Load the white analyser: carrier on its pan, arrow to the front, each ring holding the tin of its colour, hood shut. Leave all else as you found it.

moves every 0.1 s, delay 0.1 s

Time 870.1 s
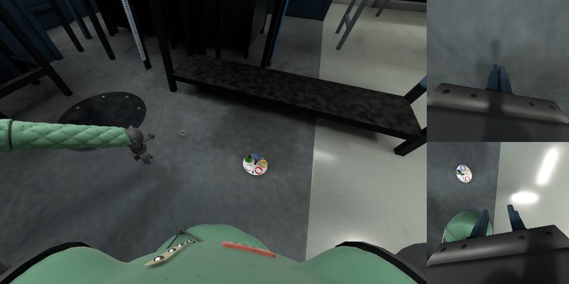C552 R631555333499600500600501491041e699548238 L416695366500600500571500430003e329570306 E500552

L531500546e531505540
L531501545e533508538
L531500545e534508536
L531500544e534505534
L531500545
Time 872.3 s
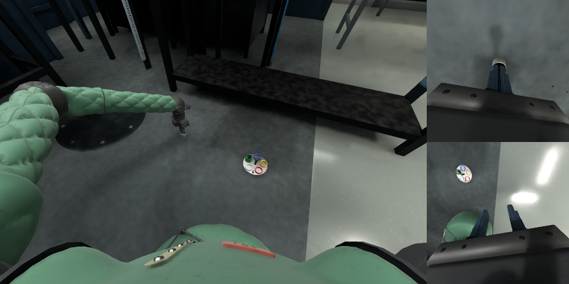C552 R631555332499600500600501491041e699548238 L454697422500600500571500430003e374579348 E500552

hold
hold
L500500500500500500513
hold
hold
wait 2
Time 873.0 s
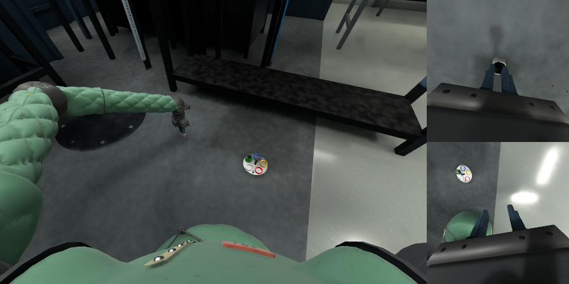C552 R631555332499600500600501491041e699548238 L454697421500600500571500430016e374579348 E500552

hold
L500498496500502499500
L500495490500504499500
L500494478500505500504
L501496462500505500500
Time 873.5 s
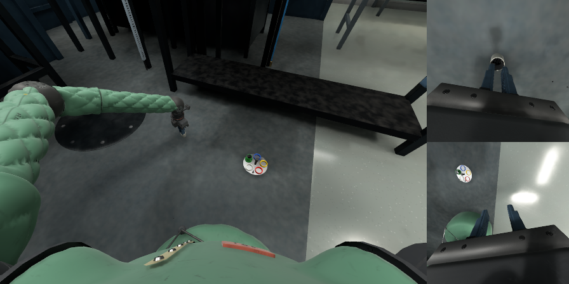C552 R631555332499600500600501491041e699548238 L454695416500600500567500426020e371577346 E500552

L500499452500505500500e480494488
L501500448500504500500e481494488
L501500445499504500500e480497486
L501501444499504500500e480499485
L501500447500504500500e483498487
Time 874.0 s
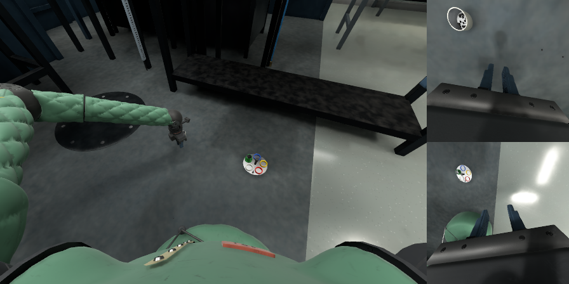C552 R631555332499600500600501491041e699548238 L455695391500600500562500421020e361575340 E500552

L501501447500504500500e484500487
L501501446499504499500e485503486
L501501446499504499500e485503486
L501501445499505500500e487504487
L501501445500505500500e489505488
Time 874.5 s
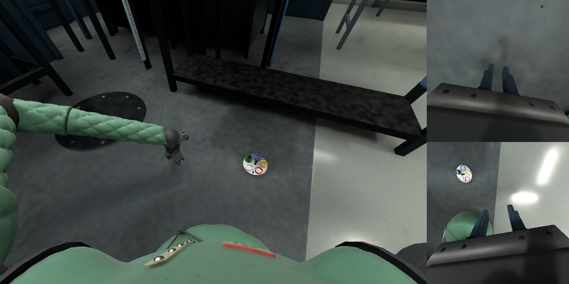C552 R631555332499600500600501491041e699548238 L455694361500600500555500417020e352575332 E500552

L501501446500504500500
L501501446499504500500
L501501447499504500500e492509489
L500502446500504500500e493509490
L501501447500504500500e494511490
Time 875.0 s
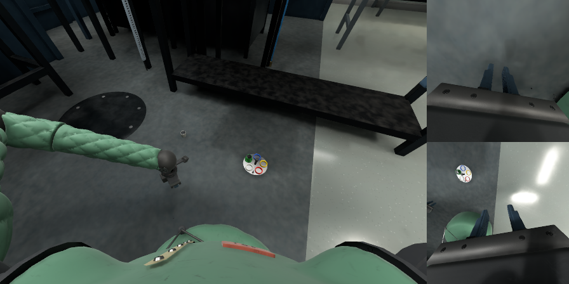C552 R631555333499600500600501491041e699548238 L456695331500600500548500412020e346579325 E500552

L501501446499504500500e495513490
L501503447500504500500e497516490
L501508448500503500500e499520491
L501510458e498522488
L500510470e494524482
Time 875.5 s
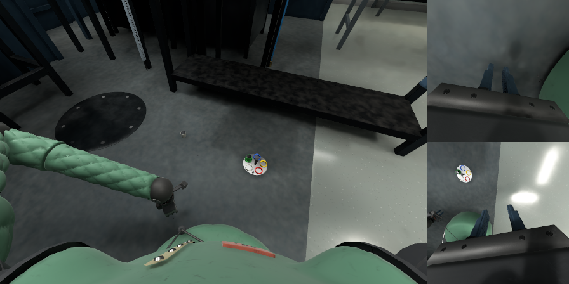C552 R631555333499600500600501491041e699548238 L456697302500600500542500409020e344588320 E500552

L500508485e494519483
L500506494
hold
hold
hold
L501507499500501500500
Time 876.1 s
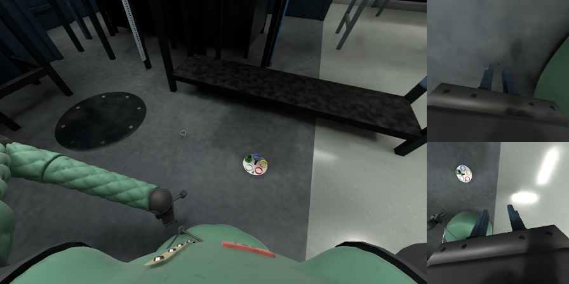C552 R631555333499600500600501491041e699548238 L456699296500600500542500409020e342595314 E500552

L502513498
L502515498501500499500
L501512499
L500508500500500500500
hold
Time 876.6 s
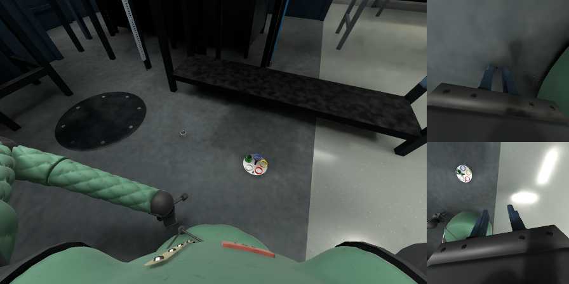C552 R631555333499600500600501491041e699548238 L457705296501600500542500409020e344599314 E500552

hold
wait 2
L499501500
hold
L500502500
L500502500
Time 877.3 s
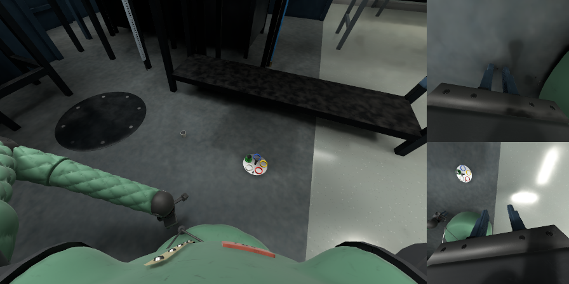C552 R631555333499600500600501491041e699548238 L457705296500600500542500409020e344599314 E500552

hold
L499502500
hold
L500501500
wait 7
L500500500
hold
L500501500500500500487
hold
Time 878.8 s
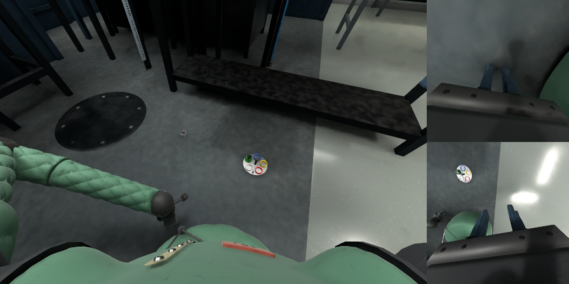C552 R631555333499600500600501491041e699548238 L456705296500600500542500409020e344599314 E500552

hold
hold
L500499500
L500492501
L500484503
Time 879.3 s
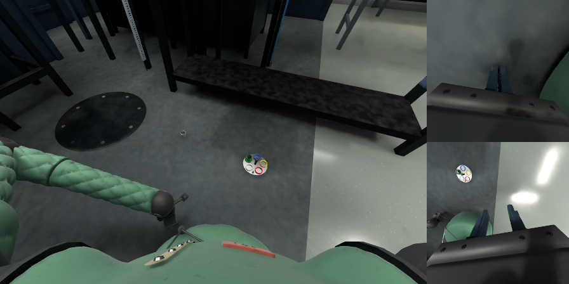C552 R631555333499600500600501491041e699548238 L456705296500600500542500409004e344599314 E500552

L500478509
L500477517
L500485531e499481509
L499495544e502480513
L499500551e504483513
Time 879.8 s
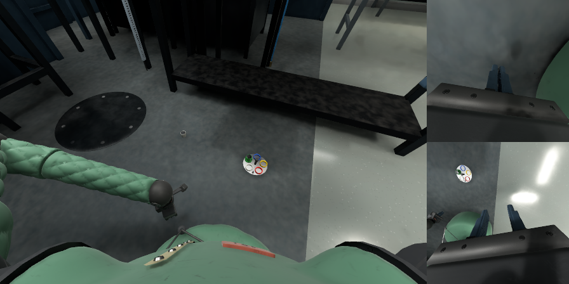C552 R631555333499600500600501491041e699548238 L456695304500600500542500409004e342591315 E500552

L499501553e505485513
L500501554e506486514
L500500554e508488514
L499500555e509489514
L499501555e509490514
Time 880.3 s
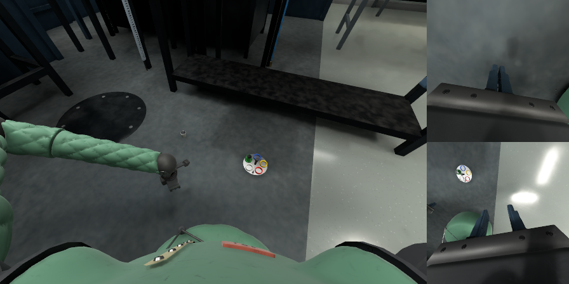C552 R631555333499600500600501491041e699548238 L456695333500600500542499409004e345583323 E500552

L500501553e512492515
L499500554e512492515
L499500553e513495514
L500500553e515496515
L499500553e516497515
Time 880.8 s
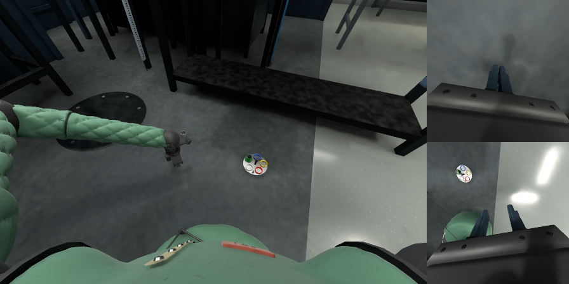C552 R631555332499600500600501491041e699548238 L456695366500600499542499409004e353578333 E500552

L499501553e516497515
L499500555e519500516
L500500556e520500516
L499500555e521501516
L499500553e522501516
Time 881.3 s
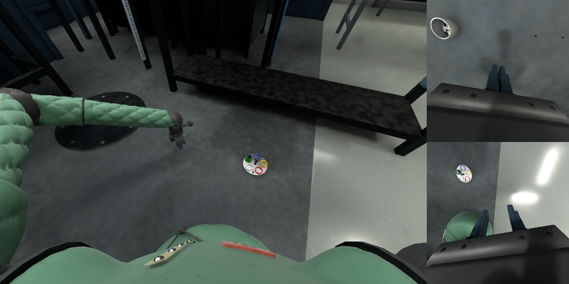C552 R631555332499600500600501491041e699548238 L455695393500600499542499409004e361578339 E500552

L500500552
L500500548
L499505534
L499507519
L499506509
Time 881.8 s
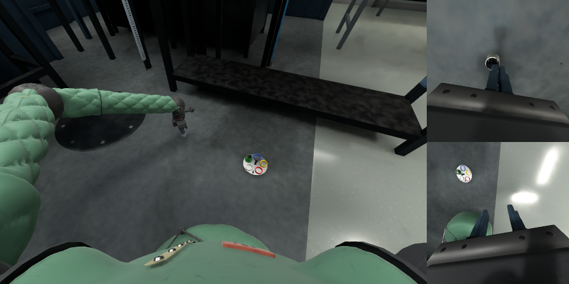C552 R631555332499600500600501491041e699548238 L455695419500600499542499409004e373580347 E500552

L501503503
hold
hold
hold
hold
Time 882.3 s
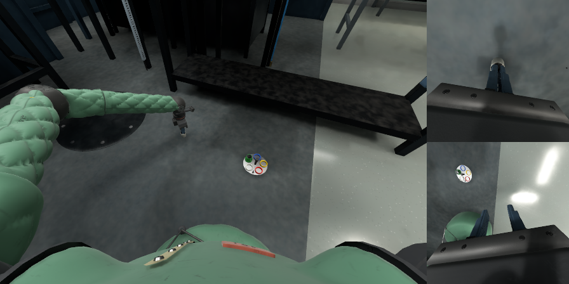C552 R631555332499600500600501491041e699548238 L455697421500600500542500409004e374581347 E500552

L500501500500500500512
hold
hold
hold
L500500499
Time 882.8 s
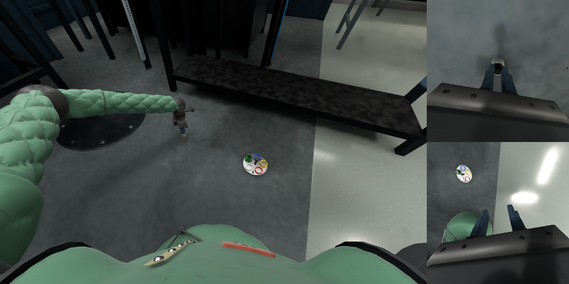C552 R631555332499600500600501491041e699548238 L455697421500600500542500409016e374581347 E500552

L502497495501499500500
L507494490501497500540e498494500
L515494479500496500540e498494500
L524497466500495500540e499498500
L528500459500495500540e499502499
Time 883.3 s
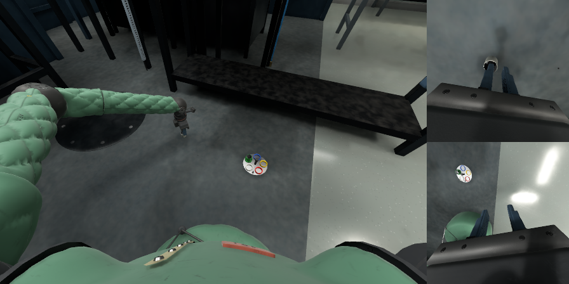C552 R631555332499600500600501491041e699548238 L460695414500600500546500411041e373579347 E500552

L530501457500495500524e502505500
L530502456500494500500e504505501
L531502455500494500500e506506502
L530504457500495499500e508509502
L528509459499497499500e509512502
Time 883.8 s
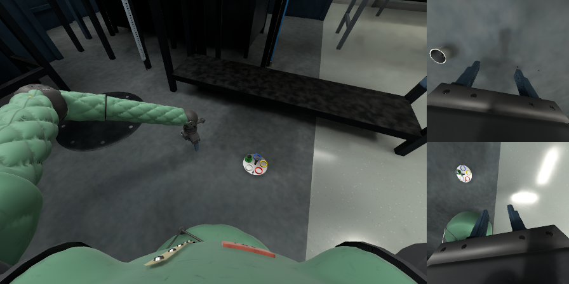C552 R631555332499600500600501491041e699548238 L475695392499600501555501416076e374581348 E500552

L522511467499498500500
L514509479
L507506489
L502504496
hold
